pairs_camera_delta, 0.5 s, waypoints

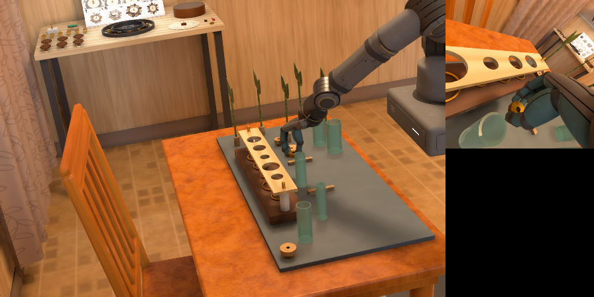R 184 13 1682, 4 92 39, -63 -28 72, 19, tips 13 23 104, 18 52 105, 3 56 105. Base. Camera 845, -11 -89 -43

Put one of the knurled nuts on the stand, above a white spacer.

position x=-6 y=-46 z=-22 rotation rx=+0.0 ry=+0.1 rz=+0.0 grip=-15 thumb thumb_x=+1 thumb_y=+10 thumb_z=-2 index index_x=-1 index_y=-5 index_z=-1 middle middle_x=+0 middle_y=-5 middle_z=-1 | base forward=+0 left=+0 turn_left=+0.0
